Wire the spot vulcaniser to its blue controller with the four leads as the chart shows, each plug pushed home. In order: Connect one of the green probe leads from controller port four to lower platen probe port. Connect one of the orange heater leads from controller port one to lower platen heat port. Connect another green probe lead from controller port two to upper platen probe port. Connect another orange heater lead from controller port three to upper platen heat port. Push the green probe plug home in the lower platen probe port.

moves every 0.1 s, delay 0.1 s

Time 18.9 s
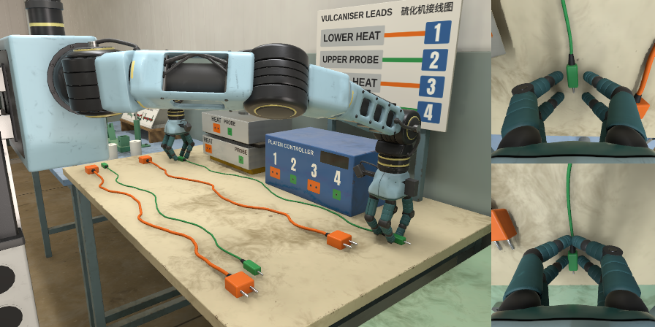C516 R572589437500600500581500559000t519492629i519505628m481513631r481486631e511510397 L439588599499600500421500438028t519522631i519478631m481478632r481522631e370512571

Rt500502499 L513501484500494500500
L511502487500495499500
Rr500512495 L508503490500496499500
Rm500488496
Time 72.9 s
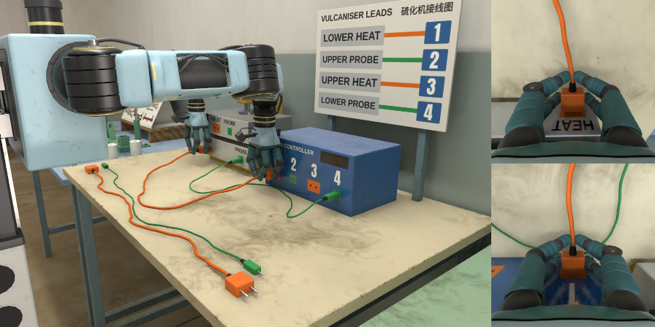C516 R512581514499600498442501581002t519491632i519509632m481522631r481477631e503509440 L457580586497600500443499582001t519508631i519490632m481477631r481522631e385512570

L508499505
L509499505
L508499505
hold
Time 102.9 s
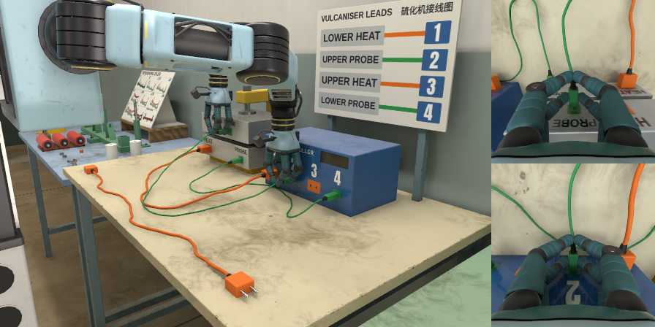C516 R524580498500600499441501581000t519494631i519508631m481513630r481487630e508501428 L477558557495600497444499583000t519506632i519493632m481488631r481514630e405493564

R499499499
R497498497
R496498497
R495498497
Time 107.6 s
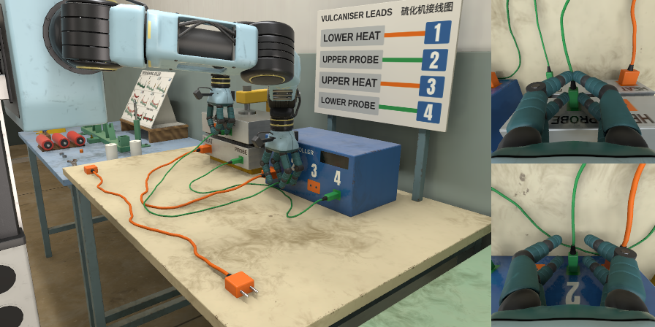C516 R523580498501600499441501581031t518477631i519524631m481523631r481477631e508500426 L479558559495600497444500583000t519506632i519493632m481488631r481514630e405493564

R496494497 L498500498t499514499i500483499m500488500r500510500
R496491497 Lt499518500i500481500m500487500r500511501
R495488496e501492496 Lt500511501i500487501
R495486496e502490497 Lt500505500i500495500m500496500r500504500
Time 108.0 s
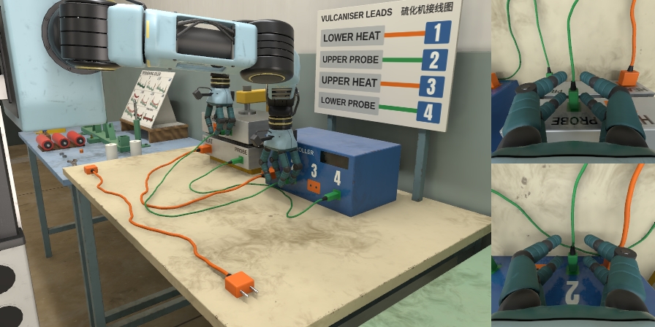C516 R522579498501600500441501581031t518476631i519524631m481524631r481476631e509499425 L479558558495600497444499583017t518517630i519484630m481482631r481519630e405493564

R495485496 Lr500501500e502497499
R494485496 L498499498t500499500m500501500r500499500
R495485496 L497497498
R495490496
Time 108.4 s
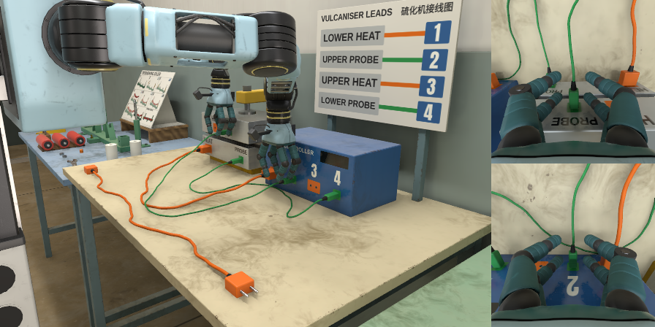C516 R521574496501600500441501581031t518476631i519524631m481524631r481476631e509496423 L479558558495600497444500583033t518525631i519476631m481475631r481525631e405493564

hold
hold
hold
hold
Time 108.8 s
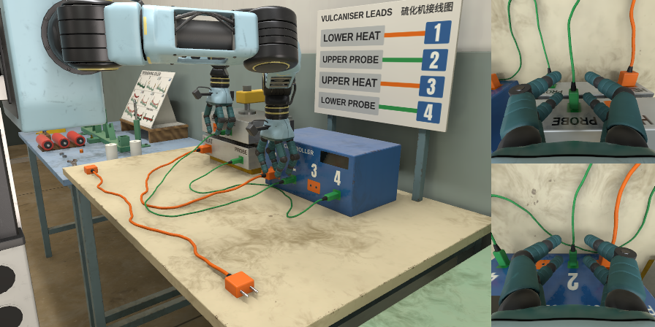C516 R520572496501600500441501581031t518476631i519524631m481524631r481476631e510495422 L478558558495600497444499583032t518524631i519476631m481476631r481524631e405492564

hold
R499499499
R498498499
R498498498 L499499499
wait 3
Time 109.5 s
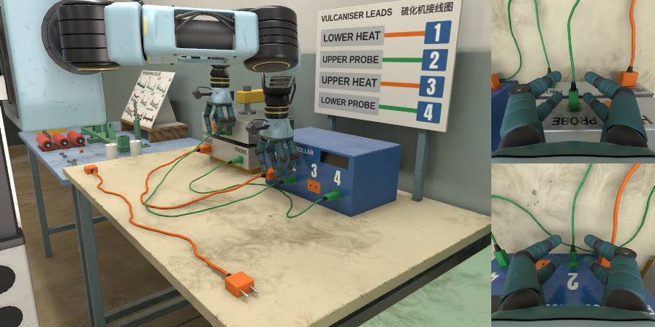C516 R520572496501600500441501581031t518476631i519524631m481524631r481476631e510495422 L478558558495600497444499583032t518524631i519476631m481476631r481524631e405492564

R499499498 L497496498t500501500m500499500r500501500
R499499496500502500500i500501500m500501500 L496492498501500499500t500503500i500498500m500497500r500503500
R499499492500504500500 L495486497
R499499488500506500500t500499500r500499500 L493481496501500498500t500503500i500496500m500496500r500504500
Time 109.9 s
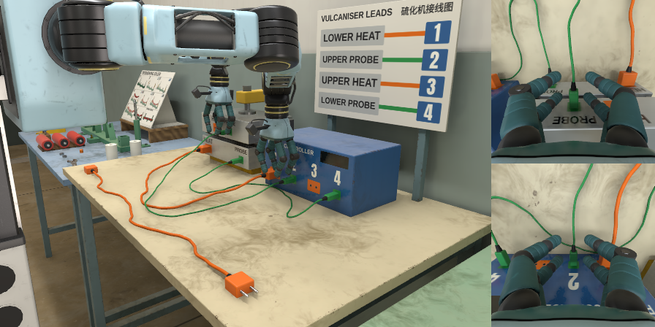C516 R520572495501600499441501581032t518476631i519524631m481524631r481476631e510495422 L478557558495600497444499583033t518525631i519475631m481475631r481525631e405492564

R499499484500507500500i500501500m500501500 L490482494501500498500
R499499480500509500500t500498500i500502500m500502500r500498500 L485485493501499498500t500502500
R499499474500511500500 L480490493501498499500
R500499469500514500500t500498500i500502500m500502500r500498500 L476495494501496499500t500502500i500498500m500498500r500502500
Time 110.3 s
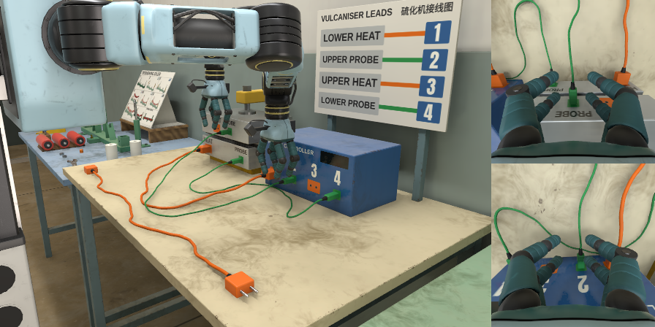C516 R520571490501600500448501585035t518474631i519525631m481525631r481475631e511494418 L475552556498600499444500583040t518528631i519472631m481472631r481528631e401490566

R500499464500516500500 L471498496501493500500
R499499461500517500500t500498500i500502500m500502500r500498500 L467500498501489499500t500502500i500498500r500502500
R498499460500518501500i500502500r500498500 L462501501500485500500
R498498460500519501500t500498500i500503500m500503500r500497500 L458502503500482499500t500502500i500498500m500498500r500502500
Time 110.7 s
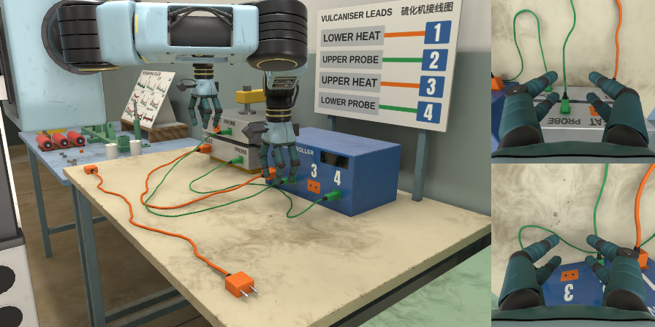C516 R520571480501600500463501593038t518472631i519527631m481527631r481473631e511493408 L467551555499600500437499578044t518530631i519470631m481470631r481530631e393489568

R497499460500519501500i500502500m500502500r500498500 L455503506500480500500
R496499460500519500500t500498500i500502500m500503500r500498500 L452505508501478500500t500502500i500498500m500498500r500502500
R495500460499519500500t500498500i500502500m500502500r500498500 L451507508500476500500
R494499460499519500500t500497500i500503500m500502500r500497500e492497465 L449508507500474500500t500502500i500498500m500498500r500502500
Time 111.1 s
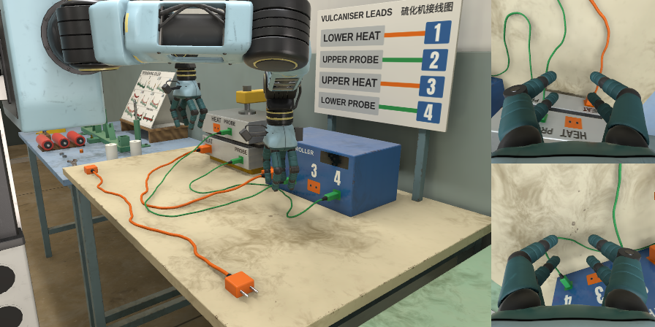C516 R519571468501600500482500598043t518471631i519529631m481530631r481471631e511493396 L453552557500600501422499563047t518532631i519468631m481469631r481531631e380490571

R493500459499519501500t500498500i500502500m500502500r500498500e490497464 L449507506500473500500
R492500458500519501500t500498500i500502500m500502500r500498500 L450506506500473500500t500502500i500498500m500498500r500502500
R492500457500519501500i500502500m500502500r500498500 L451506507501473501500
R492499457500519500500t500498500i500503500m500503500r500497500 L452507507500474501500i500498500m500498500r500502500
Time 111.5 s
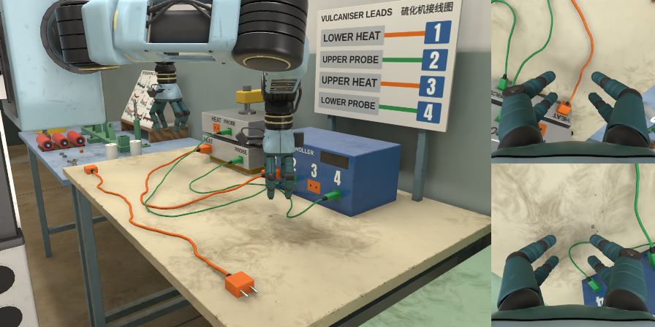C516 R517571455500600500502500600047t518468631i519532631m481532631r481468631e508493384 L438554559501600501408500539051t518534631i519467631m481467631r481533631e364491571

R491499456500519500500i500502500r500498500 L453507506500475501500
R490500456499519500500 L454508504500476500500
R488501455499519500500 L453508502500476500500
R485502454499520501500 L450508500500476500500
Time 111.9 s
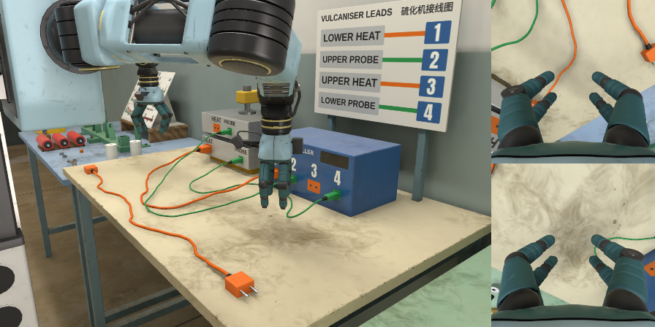C516 R515571442500600500522500598051t518467631i519533631m481534631r481467631e501493371 L424557561500600501401500514053t518534631i519466631m481466631r481534631e349492567

R484503452500522500500 L446509498500475501500
R482503449500523500500 L444509497500474501500
R479504445500524500500 L442511497500474501500e449502460
R476505442499524501500 L441512497500473500500e450504454
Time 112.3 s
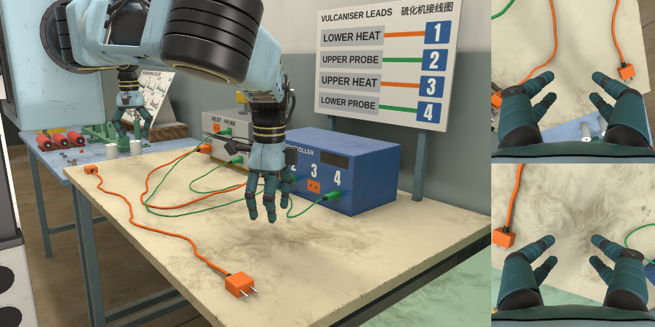C516 R511572427500600500544500590051t518467631i519533631m481534631r481466631e491494358 L408560561500600501401500487053t518534631i519465631m481466631r481534631e334493559

R474506443499525501500 L443515496500474500500
R473506445499524501500e437502467 L446517495500474500500
R475507449499523500500 L450520494500476501500
R478509453499520500500 L454522494500478501500
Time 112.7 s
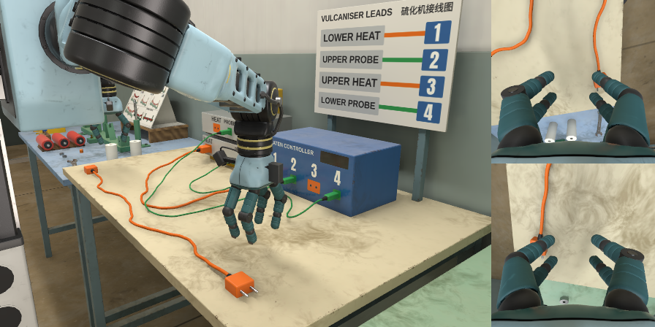C516 R503574410500600500565500576051t518467631i519533631m481534631r481466631e474495346 L391564560500600501408501460053t518534631i519465631m481466631r481534631e319494544

R481510459499517500500 L460523495500481501500e479495463
R485511466500514500500 L466523496500485501500e485498470
R488511475500511500500 L475522497500489500500
R491512482500508500500 L482522498500492500500
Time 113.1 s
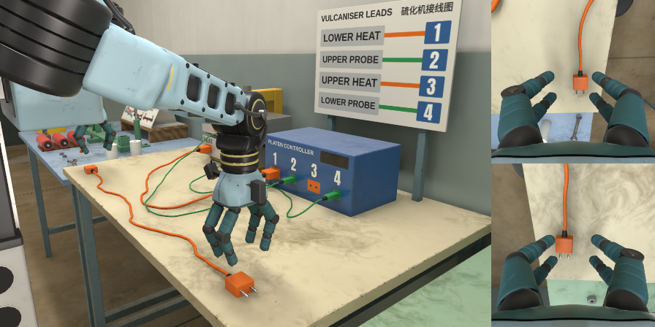C516 R497577397500600500578500563051t518466631i519533631m481534631r481466631e457494340 L379571559500600501418500443053t518534631i519465631m481466631r481535631e312492533

R494513490 L489523499
R497514496 L494524500
R497517502 L497525501
R497519505 L499525501
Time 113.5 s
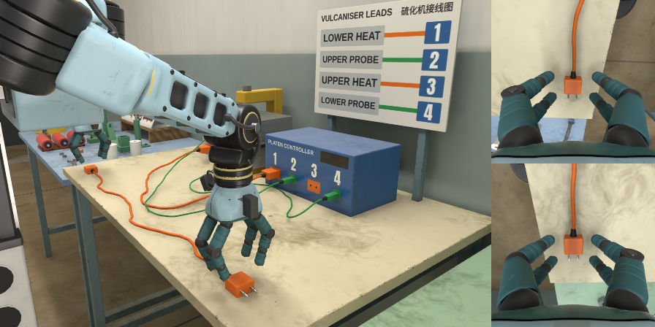C516 R495581394500600500581500559051t518466631i519533631m481534631r481466631e453493339 L375578559500600501421500439053t518534631i519465631m481466631r481535631e311492531

R496520506 L500523500
R495518507 L500520499
R495514505e517497504 L500515499
R496510504 L500511500
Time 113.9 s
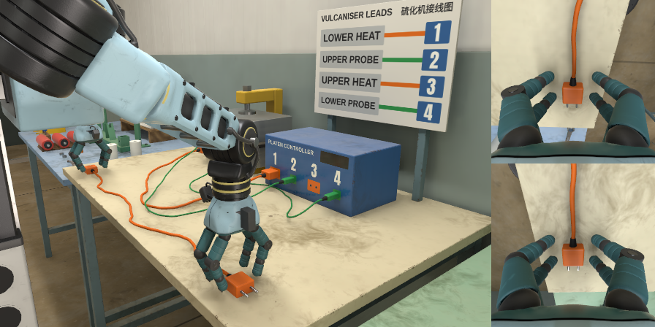C516 R494587396500600500581500559051t518466631i519533631m481534631r481466631e458494340 L375585559499600501421500439053t518534631i519465631m481466631r481535631e313492535

L500507500
hold
hold
hold
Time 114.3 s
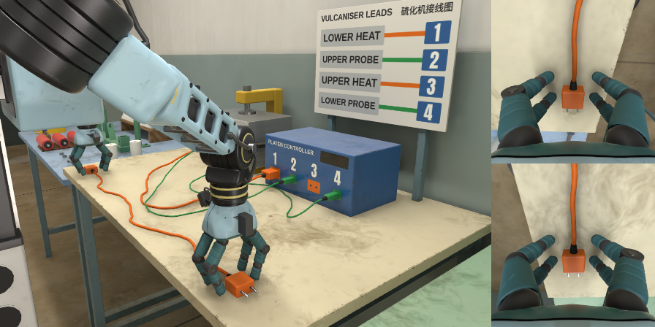C516 R493589396500600500581500559051t518466631i519533631m481534631r481466631e461493341 L375588559499600501421500439053t518534631i519465631m481466631r481535631e314493536

hold
hold
hold
R501500501 L501500500
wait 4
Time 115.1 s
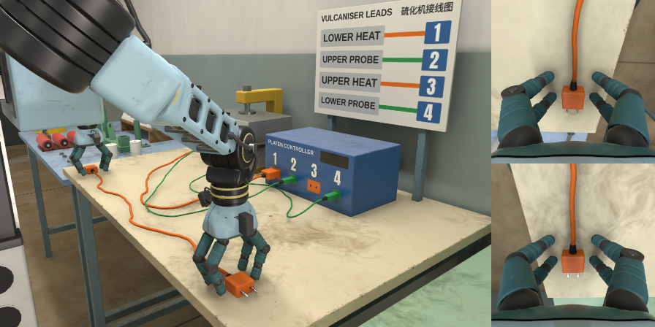C516 R494589397500600500581500559051t518466631i519533631m481534631r481466631e461493341 L376588559499600501421500439053t518534631i519465631m481466631r481535631e314493537

R499501501t500505500i500495500m500495500r500505500 L500502500500501500500t500495500i500505500m500505500r500495500
R498501502 L500503499500502500500
Rt500505500i500495500m500495500r500505500 Lt500495500r500495500e500502500
Rt500505500i500495500m500495500r500505500 L500502499t500495500i500505500m500505500r500495500
Rt500505500i500495500m500495500r500505500 L500501500500501500500t500495500r500495500
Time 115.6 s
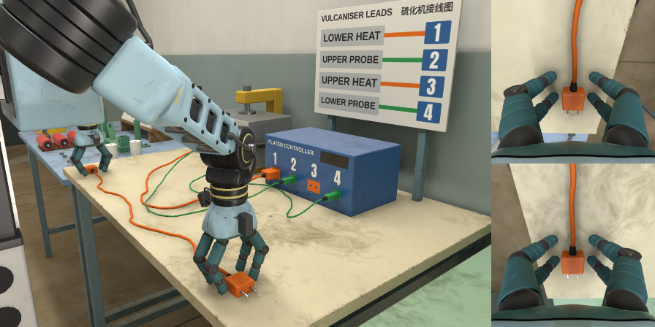C516 R493589397500600500581500559042t518471631i519529631m481530631r481471631e462493341 L376588559499600501420500440044t518530631i519469631m481469631r481530631e314493537

Rt500505500i500495500m500495500r500505500 Lt500495500i500505500m500504500r500495500
Rt500505500i500495500m500495500r500505500 Lt500495500i500504500m500504500r500495500
Rt500505500i500495500m500495500r500505500 Lt500495500i500504500m500504500r500495500
Rt500505500i500495500m500501500r500501500 Lt500495500i500504500m500504500r500495500
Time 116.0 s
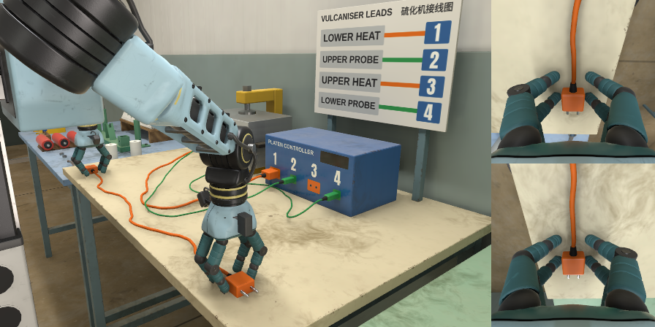C516 R493589397500600500581500559031t518477631i519524631m481525631r481475631e462493341 L376589559499600501420500440034t518524631i519474631m481474631r481525631e314493537

Rt500505500i500495500m500501500 Lt500495500i500504500m500499500r500501500
Rt500505500i500495500r500500499 Lt500495500i500504500m500499500r500501500
Rt500505500i500495500 Lt500496500i500504500
Rt500505500i500495500 Lt500495500i500504500
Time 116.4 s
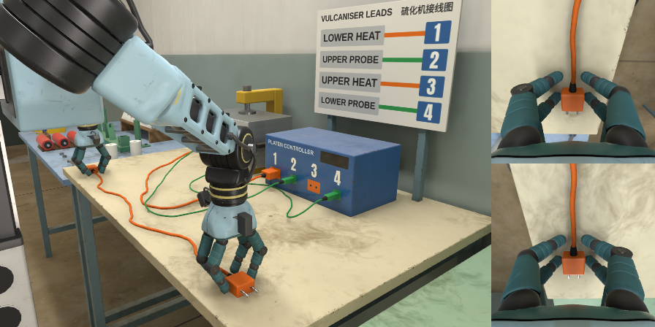C516 R493589397500600500581500559019t518483631i519518631m481526631r481475631e462493341 L376589559499600501420500440023t518518631i519479631m481474631r481525631e314493537

Rt500505500i500495500 Lt500495500i500504500
Rt500505500i500495500 Lt500495500i500504500
Rt500505500i500495500 Lt500495500i500504500
Rt500505500i500495500 Lt500495500i500499500
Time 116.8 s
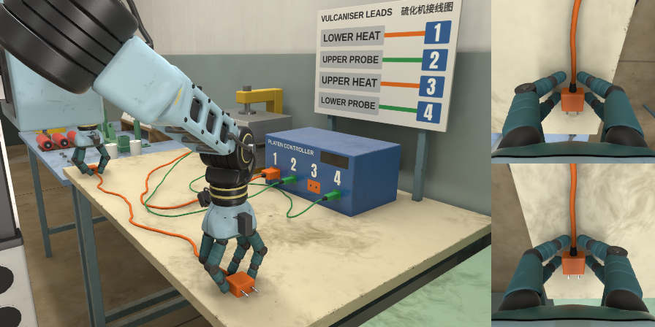C516 R493589397500600500581500559007t518489631i519513631m481526631r481475631e462493341 L376589559499600501420500440013t518512631i519483631m481474631r481525631e314493537

Rt500506500i500495500 Lt500495500
Rt500506499i500494499 Lt500495500
Rt500503499i500497499m500499500 Lt500495500
Rt500512495i500484493m500485496r500514497 Lt500495500
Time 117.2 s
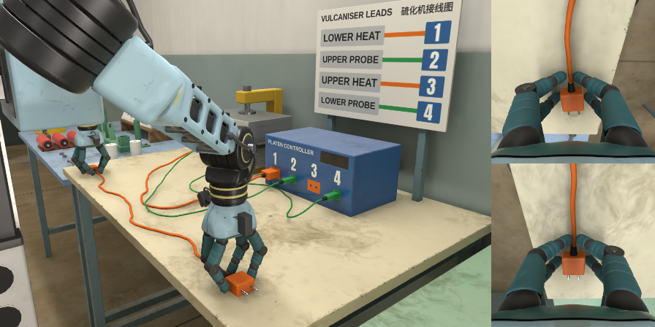C516 R493589397500600500581500559004t518492632i519512632m481526631r481475631e462493341 L376589559499600501420500440008t518507631i519483631m481473631r481525631e314493537

Rt500520489i500472484m500472489r500527490 Lt500499500i500501500m500502500r500498500
Rt500526484i500464476m500464483r500535484 Lt500493496i500512496m500513497r500486496
Ri500464476r500534483 Lt500485491i500525489m500526491r500473490
Lt500481488i500530485m500532487r500469486
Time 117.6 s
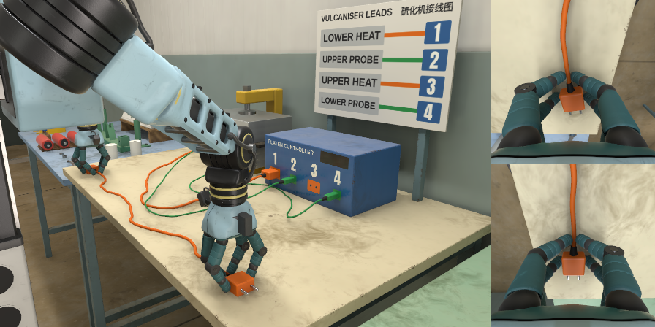C516 R493589397500600500581500559003t518492632i519511632m481524631r481478631e462493341 L376589559499600501420500440004t518503631i519483631m481474631r481523631e314493537

Li500530484m500532486r500470486
Lt501480488m500533486r500469486
Lt501480487r500469485
Li500531483m500533485
Lt501486491i500525488m500528489r500474489
Lt501505498i500507496m500513496r500490496
Lt501522501i500489501m500498500r500506500
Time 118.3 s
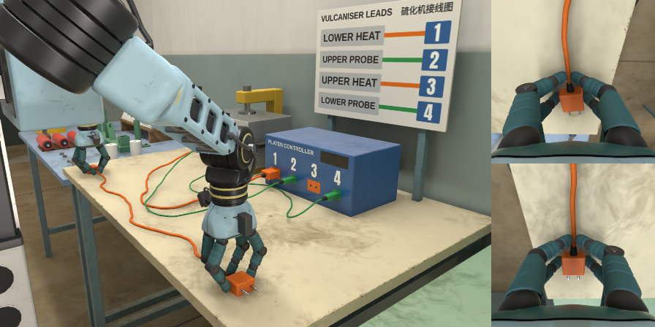C516 R493589397500600500581500559003t518492632i519511632m481523631r481478631e462493341 L376589559499600501420500440003t518503631i519485630m481475631r481521631e314493537

Lt500522501i500483501m500494500r500509500
Lt500523501i500480502m500492501r500509501
Lt500511500i500490501
Lm500498500r500502500
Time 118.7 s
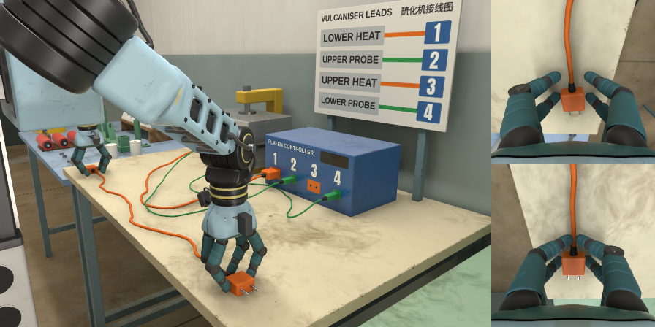C516 R493589397500600500581500559003t518492632i519511632m481523631r481478631e462493341 L376589559499600501420500440038t519526631i519472631m481471631r481529631e314493537

hold
hold
Li500501500
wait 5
L500500500500497500500
L501500500500494500500
L501500501500492500500
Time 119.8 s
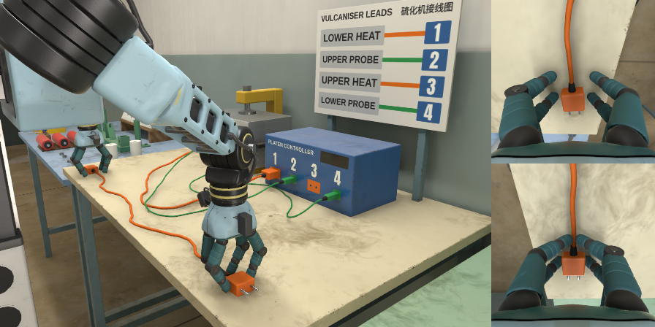C516 R493589397500600500581500559003t518492632i519511632m481523631r481478631e462493341 L376589559499600501420500439046t519531631i519469631m481469631r481531631e314493537

L501500501500492500500
L501500501500494500500
hold
hold
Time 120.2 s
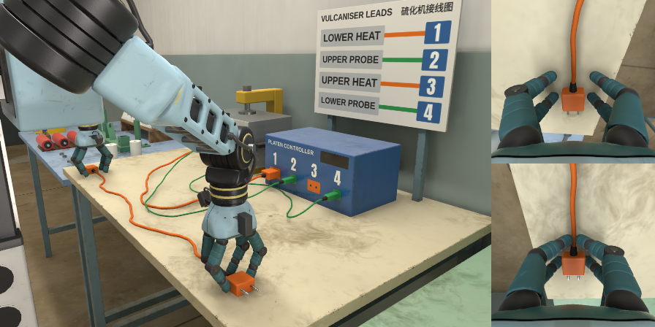C516 R493589397500600500581500559003t518492632i519511632m481523631r481478631e462493341 L376589559499600501425500433046t519531631i519469631m481469631r481531631e314494537

hold
hold
Lt500489500i500511500m500511500r500489500
Lt500494499i500509499m500509499r500491499
Lt500496500i500504500m500504500r500496500
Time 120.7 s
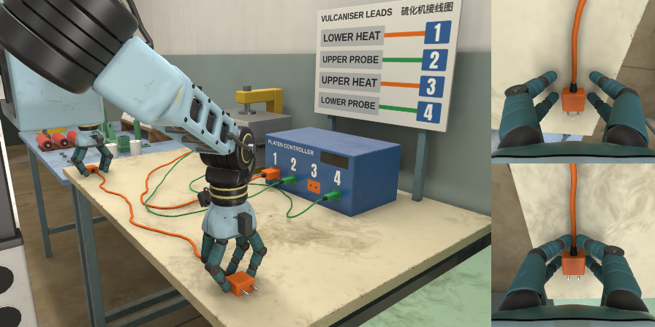C516 R493589397500600500581500559003t518492632i519511632m481523631r481478631e462493341 L376589559499600501426500433042t519529631i519471631m481471631r481529631e314494537

Lt500498499i500503499m500503499r500498499
Lt500489497i500515495m500516495r500484495
Lt500481493i500528488m500529488r500471488
Lt500479491i500531484m500534484r500465484
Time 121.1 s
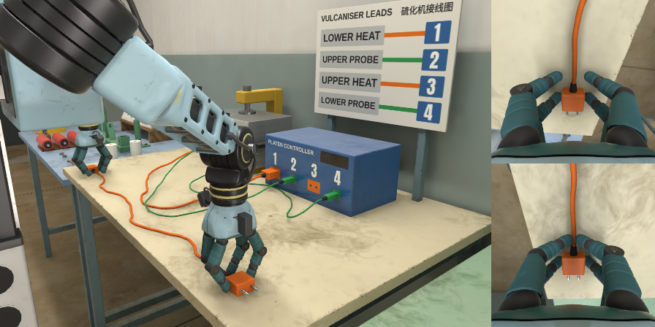C516 R493589397500600500581500559003t518492632i519511632m481523631r481478631e462493341 L376589559499600501426500433025t519521630i519480630m481476631r481524631e314494537

Lt500489495i500518491m500531486r500469486
Lt500493498i500510496m500527490r500473490
Lt500499501i500502501m500518495r500482495
Lt500503503i500496503m500511498r500488498
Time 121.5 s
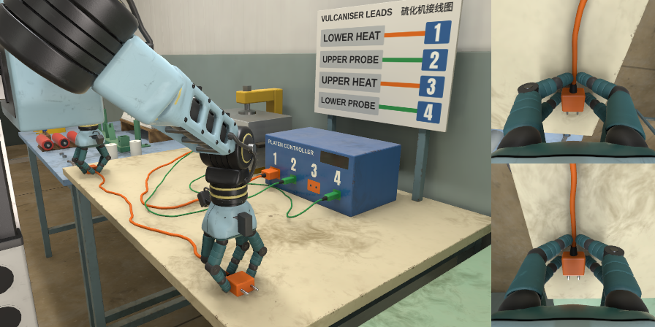C516 R493589397500600500581500559003t518492632i519511632m481523631r481478631e462493341 L376589559499600501426500433003t519512627i519493625m481477630r481523630e314494537

Lt500502502
Lt500502501i500496502m500511498r500489498
Lt500507502i500490503m500504500r500496500
Lm500505500
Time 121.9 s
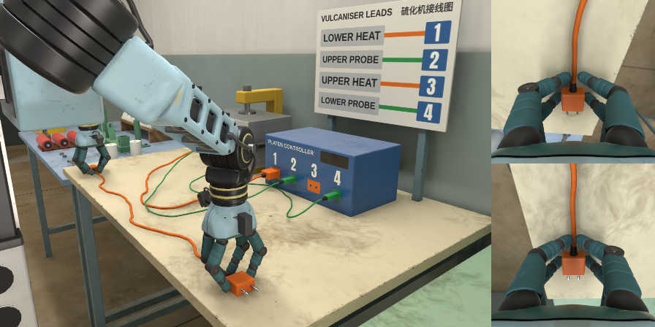C516 R493589397500600500581500559003t518492632i519511632m481523631r481478631e462493341 L376589559499600501426500433008t519514629i519489628m481476631r481524631e314494537

Lt500505501m500506499r500494499
Lm500507499
Lm500508498r500492498
L500500500t500495500i500504500m500504499r500496499
Lm500503499r500497499
